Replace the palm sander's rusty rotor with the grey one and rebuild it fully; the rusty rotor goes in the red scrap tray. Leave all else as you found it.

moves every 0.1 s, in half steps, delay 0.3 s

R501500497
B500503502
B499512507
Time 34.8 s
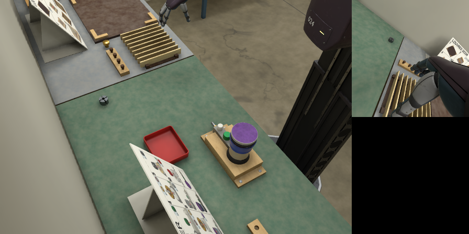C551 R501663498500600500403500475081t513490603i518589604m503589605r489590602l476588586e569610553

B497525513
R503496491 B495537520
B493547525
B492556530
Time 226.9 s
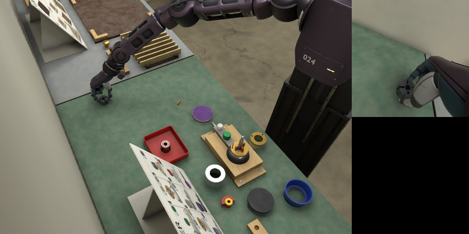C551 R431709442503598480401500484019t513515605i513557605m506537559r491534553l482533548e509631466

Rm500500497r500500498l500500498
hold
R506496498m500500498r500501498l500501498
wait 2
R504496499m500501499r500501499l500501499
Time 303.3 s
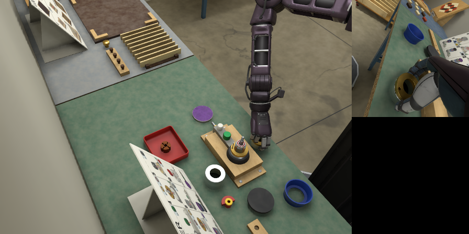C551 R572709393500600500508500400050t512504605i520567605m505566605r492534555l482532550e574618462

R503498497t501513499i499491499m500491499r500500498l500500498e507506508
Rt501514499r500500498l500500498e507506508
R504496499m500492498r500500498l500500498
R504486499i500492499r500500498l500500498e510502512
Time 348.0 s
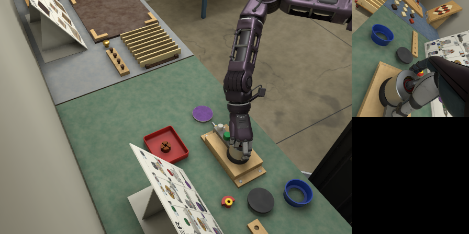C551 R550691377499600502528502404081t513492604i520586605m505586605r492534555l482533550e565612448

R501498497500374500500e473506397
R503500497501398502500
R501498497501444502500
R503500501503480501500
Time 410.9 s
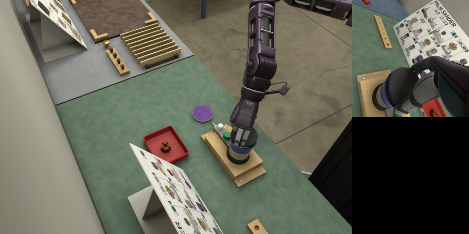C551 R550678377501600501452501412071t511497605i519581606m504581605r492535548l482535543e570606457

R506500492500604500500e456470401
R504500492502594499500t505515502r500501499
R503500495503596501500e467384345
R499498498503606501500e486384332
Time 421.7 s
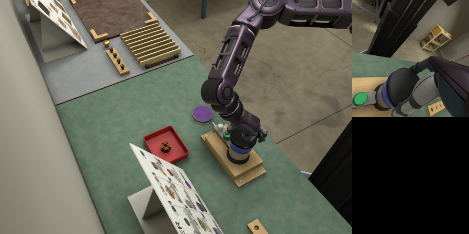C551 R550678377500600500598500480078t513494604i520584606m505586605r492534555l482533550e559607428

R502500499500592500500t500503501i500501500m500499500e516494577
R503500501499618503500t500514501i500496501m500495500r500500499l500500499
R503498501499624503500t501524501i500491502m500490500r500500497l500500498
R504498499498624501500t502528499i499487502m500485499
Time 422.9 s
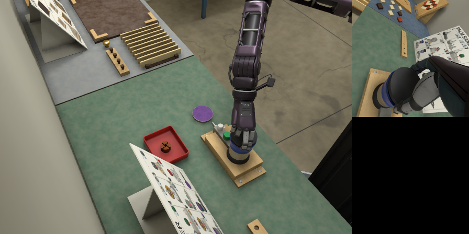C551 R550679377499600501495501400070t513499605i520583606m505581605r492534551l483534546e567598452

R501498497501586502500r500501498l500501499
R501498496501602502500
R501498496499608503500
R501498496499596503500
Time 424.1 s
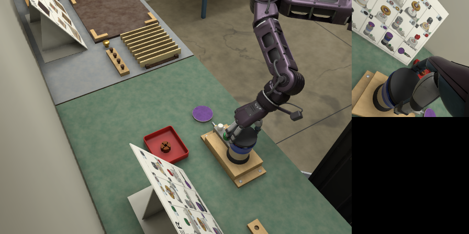C551 R550678377500600500404500471070t512499605i520583606m505581605r491535547l482535543e564610446

Rt505527499i499490502r500501500
R500498500
R501498502
hold
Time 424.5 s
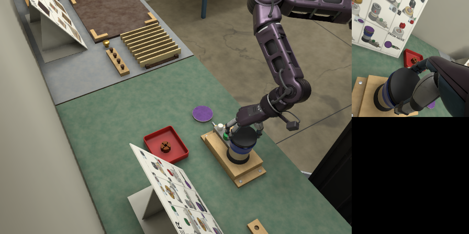C551 R550678376500600499400501509070t511499604i520583606m505581605r491535547l482535543e560599430

hold
R501498496502546499500e497462432
R501498497502584499500e499440387
R499496496503576501500e504452400
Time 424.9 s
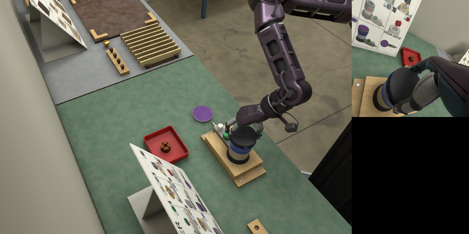C551 R550678377501600499401501511071t513499605i520583606m505581605r491536547l482535543e560599430

R501496496503540501500
R500496500501512502500t509527499i497490502m499484499
hold
Rt511527499
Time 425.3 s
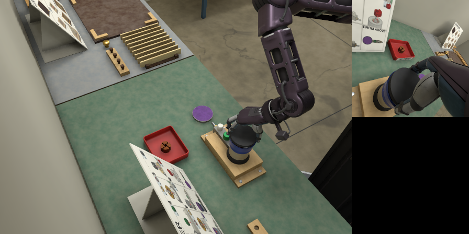C551 R550678376501600500412501548070t508500604i521583606m506582605r491536547l482535543e560591415

hold
R502498499502514499500e501498489
R502498499500538500500e504490467
R502498499500544500500t511528499
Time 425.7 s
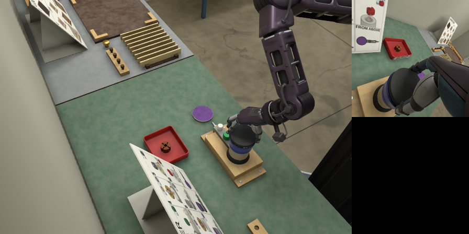C551 R550678377500600500413500549071t510499604i520584606m505582605r491536547l482535543e560591415

R501498497500530500500
hold
hold
Rt513528499
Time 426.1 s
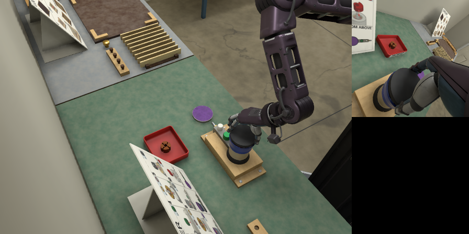C551 R550678377500600500422500563071t510499604i520584606m505582605r491536547l482535543e560590411

R502498499500508500500e502494493
R502498499500528500500t514528499i497490502e504492480
R502498499500546500500e504494473
R501498497502540499500t516528499m497484499
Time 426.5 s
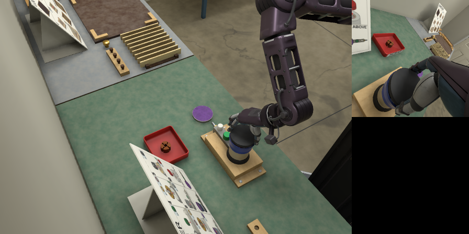C551 R550678377501600500424501566071t509499604i520584606m506582605r491536547l482535543e560590410

R501498497
Rt519528498
hold
Rt520528498i495490501m498485499
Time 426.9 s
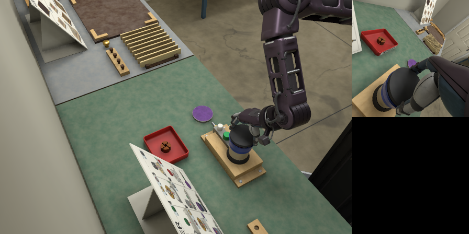C551 R550678377500600500438500578070t508500604i520584606m506581605r491536547l482535543e561589406

Rt511514501i497495501m499492500
Rt499500500i501500500m500499500
Rt500497500i501502500m500502500
Rt500496500m500504500
hold
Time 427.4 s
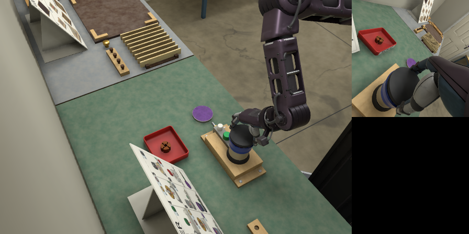C551 R550678377501600500439500579070t508500604i520583606m505581605r491536547l482535543e561589406

hold
hold
hold
R500484506500498500500t501501500m500499500e506474504
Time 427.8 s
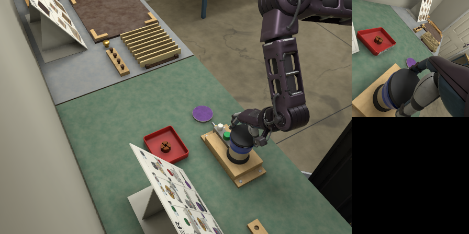C551 R550678377501600500441500581077t507495604i521584606m505586605r491536547l482535543e561589406

R492454520500494500500i500502499e516440512
R478442543501484502500e518430543
R464460572500470500500t501500500i500499500m500501500r500500501l500500501e507464594
R453486595500462500500t502498500i500501500r500499504l500499503e499508641
R449500604500460500500t503497500i500503499r500499503l501498504e504536665
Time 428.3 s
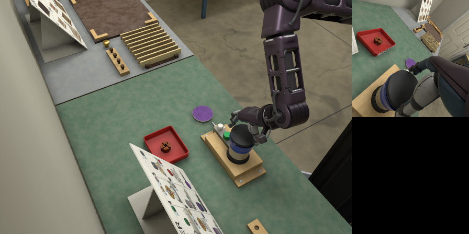C551 R549675378501600500440500580077t508495604i521584606m505585605r491536547l482535543e562584406

R448500605501458502500t503498501r500498505l500499502e521548670
R449500602501458502500t503499500i500503499r500500503l501499504e540550664
R451502596501458502500i500504499r500501503e553558651
R455510590500458500500r500500502l501499502e563566637
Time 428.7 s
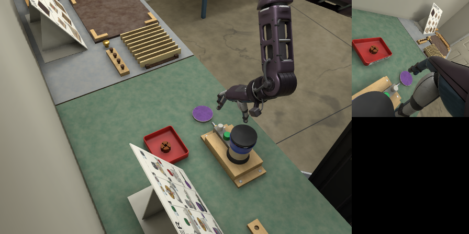C551 R541670394501600500424501564078t509494604i520582606m505586605r491535550l482534545e563582430

R459524582500460500500l500500501e564572614
R466542570501462502500l500500501e553568582
R471558553501466502500r500500501l500500501e538556553
R480576536501470502500e516546524
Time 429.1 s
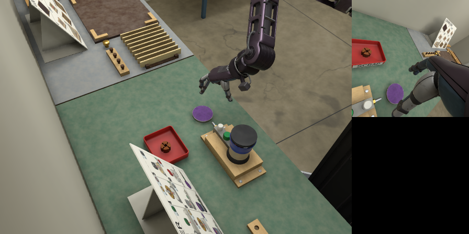C551 R531671413501600500409501541080t512492604i520585606m505586605r491535554l482533549e572593459

R490590520501476502500r500499501
R496596508500478500500
R500600500500480500500
R501600496500480500500e487558479
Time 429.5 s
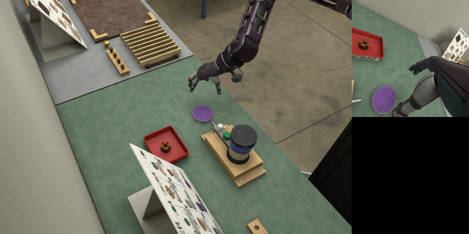C551 R525682425501600500402501518080t512493604i520586605m505586605r492534555l482533550e580604470

R503580495498486501500e496562489
R504544499498492501500
R503512497
hold
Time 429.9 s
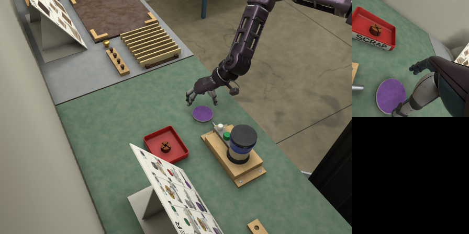C551 R524700426500600501400500504081t512493604i520586605m505586605r492533555l482533550e576611466

hold
hold
hold
R504514499e500514500
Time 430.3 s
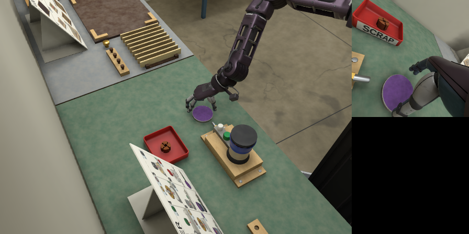C551 R524706426500600500400500501081t512493604i520586605m505586605r492533555l482533550e577616466

R508528498500502500500
R508534498
R503524497
R501516497
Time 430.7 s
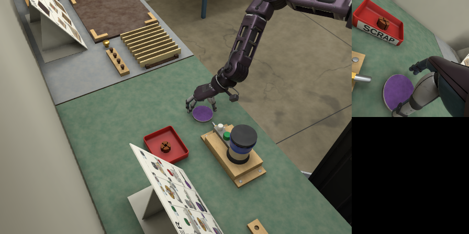C551 R525708426500600500400500501081t512493604i520586605m505586605r492533555l482533550e577616466

hold
hold
R502500499t500507501i500496500m500495500
hold
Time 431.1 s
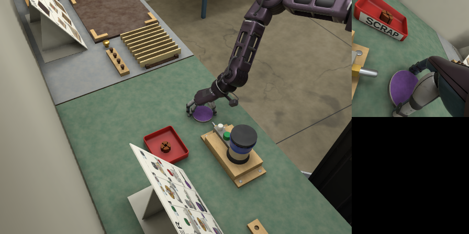C551 R525712426500600500400500502081t512493604i520586605m505586605r492533555l482533550e576620464

Rt500506500i500497499
Rt500499500i500501500m500494500
Rt500502501i500498501m500498501
Rt500511501i499494501m500495500r500501499l500500499
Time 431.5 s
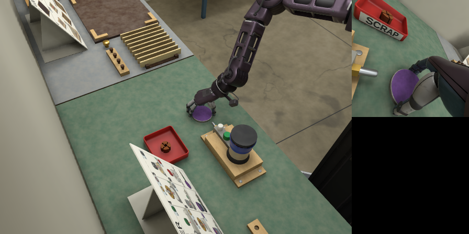C551 R525712426500600500400500502073t513497605i520583605m505584605r492533555l482533550e576620464

Rt501519501i499491501m500493500r500500497l501500498
Rt501520501i499491501m500490500
Ri499490501r500500498l501500498
Rt500519500r500500498l500500498
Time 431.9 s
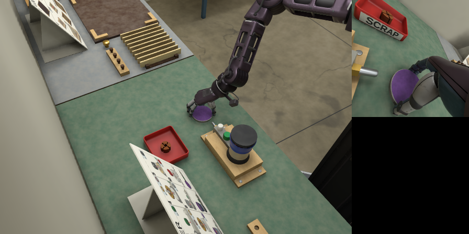C551 R525712426500600500400500502071t513498605i520582606m505583605r492534555l482533549e576620464

Rr500500498l500500498
Rm500490500r500500498l500500498
hold
R502498499r500500498l500501498
R502492499
R502480499
R501456497r500501499l500501499
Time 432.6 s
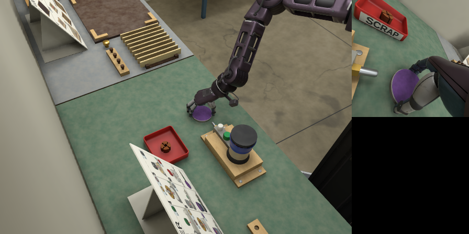C551 R525712426500600500400500502070t512499605i520582605m505583605r492533550l482533545e576620464

R501424497
R501398497
R502386499r500501499
R501382497
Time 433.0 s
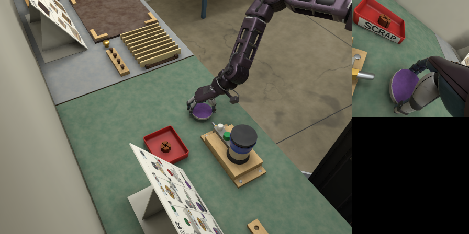C551 R525707426500600500400500502070t512499605i520582605m505582605r492534549l482534544e577618466

R503382495
R510388480
R522402457501500497500
R535428432r499501499l500500499
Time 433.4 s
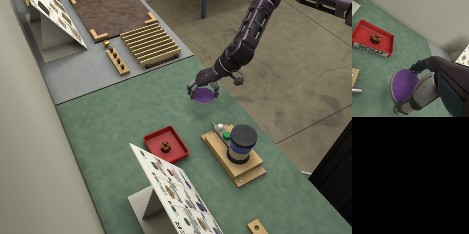C551 R525682425500600500400500502070t512499605i520581605m505582605r492535548l482535543e585611475

R547458409
R553482397502500499500
R556496392
R556500392
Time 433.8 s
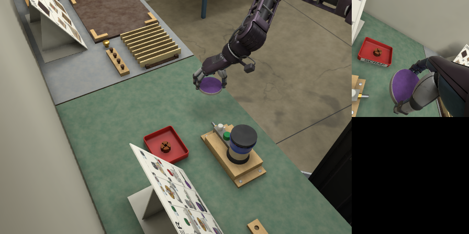C551 R531667415501600500400501502070t512499605i520581605m505582605r491536547l482535543e584609474

R556500392
R558500391501498497500e433438383
R554498394e441416368
R546506414e459430379
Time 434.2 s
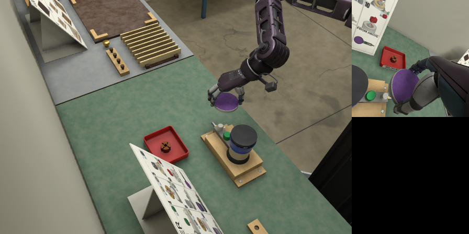C551 R541667394501600501400501502070t512499605i520581605m505582605r491536547l481535542e571607459

R534524441e475464407
R518530471e487488445
R508520491
hold
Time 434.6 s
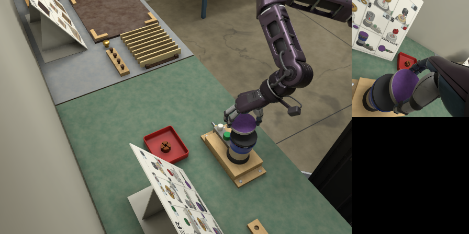C551 R549668378502600502400502501070t512499605i520581605m505582605r491536547l481535542e563596441

R504500499
hold
hold
R503506497
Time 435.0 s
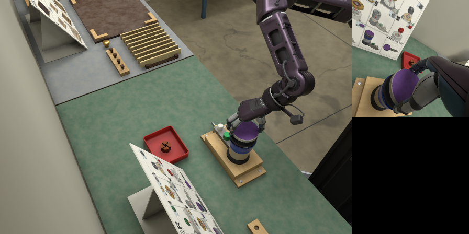C551 R551672377502600502400502501070t512499605i520581605m505582605r491536547l481535542e562595434

R503514497501500502500
R503518497
R501516497
R501512497
